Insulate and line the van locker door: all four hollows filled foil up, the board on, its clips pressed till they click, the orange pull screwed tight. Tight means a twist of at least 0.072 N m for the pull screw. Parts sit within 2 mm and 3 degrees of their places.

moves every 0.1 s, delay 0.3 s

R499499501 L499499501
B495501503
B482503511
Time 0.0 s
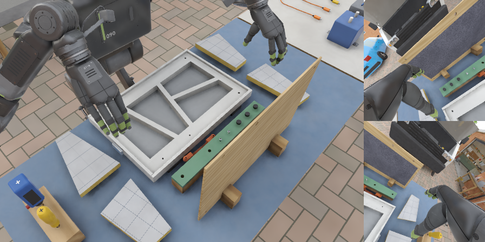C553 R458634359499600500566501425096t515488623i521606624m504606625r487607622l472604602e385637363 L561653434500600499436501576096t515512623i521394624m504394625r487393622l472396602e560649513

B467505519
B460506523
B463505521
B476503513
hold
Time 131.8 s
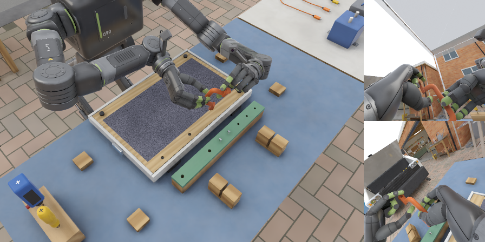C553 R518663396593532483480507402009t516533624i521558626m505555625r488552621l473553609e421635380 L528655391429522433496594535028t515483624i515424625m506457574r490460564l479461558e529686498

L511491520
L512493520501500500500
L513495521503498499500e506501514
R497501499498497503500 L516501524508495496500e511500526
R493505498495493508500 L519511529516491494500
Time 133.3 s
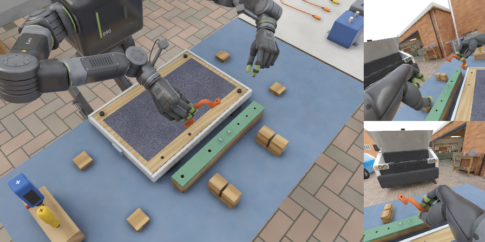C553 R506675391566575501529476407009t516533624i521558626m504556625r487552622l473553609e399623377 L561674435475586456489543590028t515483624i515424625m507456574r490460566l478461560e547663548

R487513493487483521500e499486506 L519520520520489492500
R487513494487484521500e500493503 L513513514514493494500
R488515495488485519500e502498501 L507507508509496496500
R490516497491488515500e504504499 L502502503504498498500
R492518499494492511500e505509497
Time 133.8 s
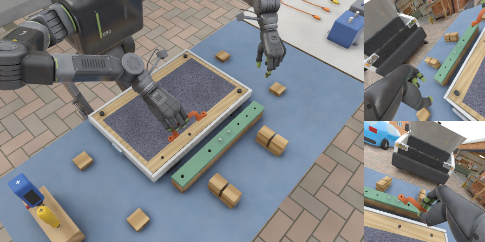C553 R497685387528596494568476431009t516533624i521558626m504556625r487552621l473553609e397615379 L576688452498600495468504595028t515483624i515424625m507456574r490460566l478461560e548657548

R495519500496496506500
R498518500498498502500
R499517500
R499512500500500500500
R499505500t499518494r501497499
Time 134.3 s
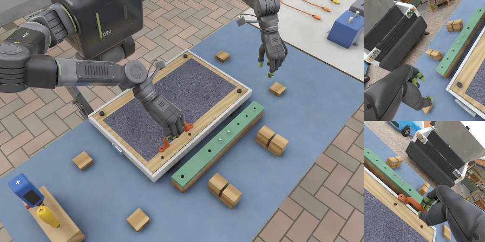C553 R493695386512598487580482443009t516533624i521558626m504556625r487552621l473553609e399619378 L577689453500600499467501594028t515483624i515424625m507456574r490460566l478461560e548657548

hold
hold
hold
hold
R498499500 L498499500
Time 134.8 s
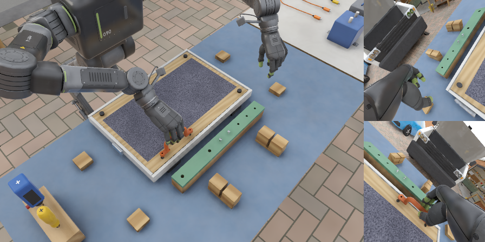C553 R493699386512598487580483443009t515533624i521558626m504556625r488552622l473553609e400621378 L577689453500600499467501594028t515483624i515424625m507456574r490460566l478461560e548657548

R498499499 L498499499
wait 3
R499500500500500501500
R500504500501500502500
R500506500
R499505500
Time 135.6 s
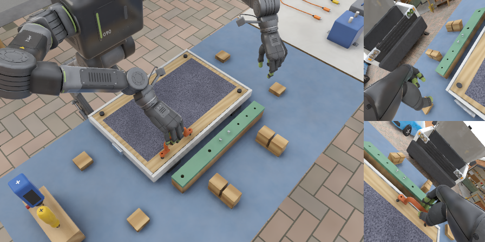C553 R493699385511598487581483443009t515533624i521558626m504556625r488552622l473553609e400621378 L577689452500600499467501594028t515483624i515424625m507456574r490460566l478461560e548657547

R499502500500500500500
R498500500
R498500501
R498500502
R498500503
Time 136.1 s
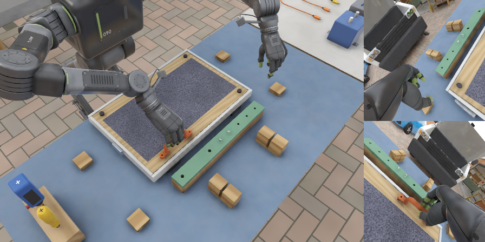C553 R493702385510599488581485443009t515533624i521558626m504556625r488552622l473553609e401623377 L577689452500600499467501594028t515483624i515424625m507456574r490460566l478461560e548657547

R497500502
hold
R498500501501500501500
R499500500503500503500
R501500498505500505500
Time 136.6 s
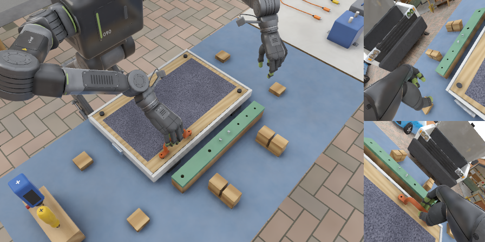C553 R492702386510599488581485443009t515533624i521558626m504556625r488552622l473553609e401623377 L577689452500600499467501594028t515483624i515424625m507456574r490460566l478461560e548657547

R503500496506500506500
R504500495506500507500
R503500496505500506500
R502499497504500503500
R500499498502500501500
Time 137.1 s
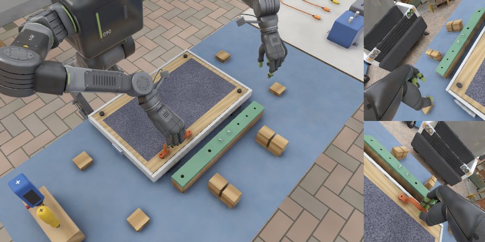C553 R493702385501600496582497442009t515533624i521558626m504556625r488552622l473553609e404620379 L577689452500600499467501594028t515483624i515424625m507456574r490460566l478461560e548657547

R499499499
Rt500517494
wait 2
R499497500
R498495500e495505497
R497494501497499496500e489511494
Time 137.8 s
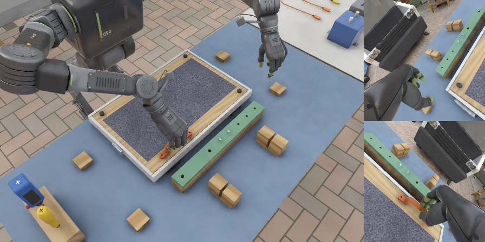C553 R494702384497600500582502442009t515533624i521558626m504556625r488552622l473553609e405620379 L577689452500600499467501594028t515483624i515424625m507456574r490460566l478461560e548657547

R496496502494499492500e488512494
R496497503493499490500
R496498503493499491500
R497498502495499494500
hold
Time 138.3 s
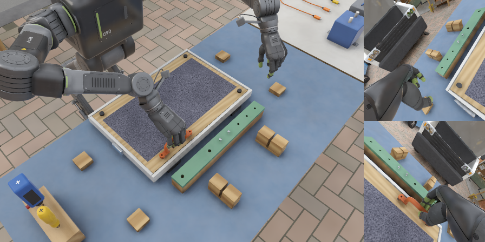C553 R493701385507600493582490443009t515533624i521558626m504556625r488552622l473553609e400624377 L577689452500600499467501594028t515483624i515424625m507456574r490460566l478461560e548657547

hold
hold
hold
R499501500
R499503501500501501500
R500504501499501502500
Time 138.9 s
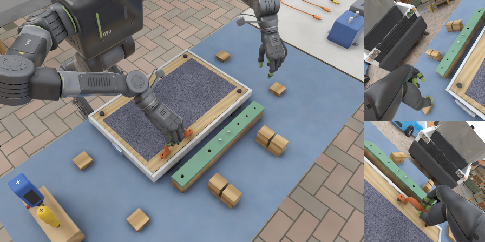C553 R493700385512599488582484445009t515533624i521558626m504556625r488552622l473553609e398626376 L577689452500600499467501594028t515483624i515424625m507456574r490460566l478461560e548657547

R500503500
R499502500500500500500
R498500501
R497500502
R498500502
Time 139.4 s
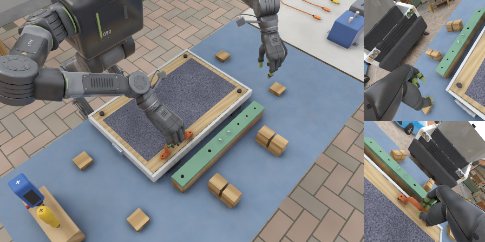C553 R493702385510599488581485444009t515533624i521558626m504556625r488552622l473553609e400626376 L577689452500600499467501594028t515483624i515424625m507456574r490460566l478461560e548657547

R498500502
R497500501
R497500501
R499499501501500501500
R500499500503500503500
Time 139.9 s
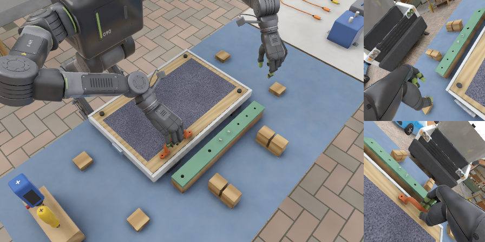C553 R492703386510599488581485444009t515533624i521558626m504556625r488552622l473553609e400626376 L577689452500600499467501594028t515483624i515424625m507456574r490460566l478461560e548657547

R501499498505500505500
R503499496506500506500
R504499496506500506500
R503499496505500505500
R502499497503500504500
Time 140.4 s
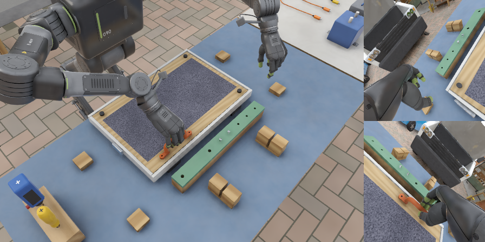C553 R493703385502600495582495443009t515533624i521558626m504556625r488552622l473553609e401625377 L577689452500600499467501594028t515483624i515424625m507456574r490460566l478461560e548657547

R501499498502500502500
hold
R499499500
hold
hold
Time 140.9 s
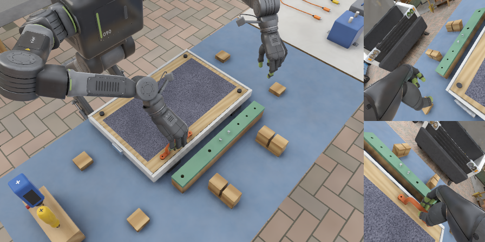C553 R494703384497600500582502443009t515533624i521558626m504556625r488552622l473553609e404623378 L577689452500600499467501594028t515483624i515424625m507456574r490460566l478461560e548657547

Rt500508498i500494498m500498499r500498499
R499498500t500499500i500499500m500499500r500499500
Ri500501500m500501500r500501500l500501500
Rt500499500i500502500m500502500r500502500l500502500
Rt500499500i500503500m500503500r500503500l500503500
Rt500498500i500503500m500503500r500503500l500504500
Rt500493500i500508500m500510500r500511500l500508500
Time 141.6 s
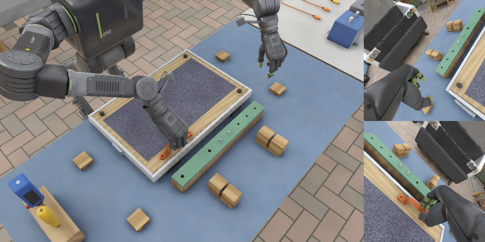C553 R494703384497600500582502443013t516530625i521560626m504557625r488554622l473555609e404623378 L577689452500600499467501594028t515483624i515424625m507456574r490460566l478461560e548657547

Rt500491500i500511500m500513500r500516500l498516500
Rm500510500r500513500l500514500
Rt500498500r500508500
Ri500501500l501504500
hold
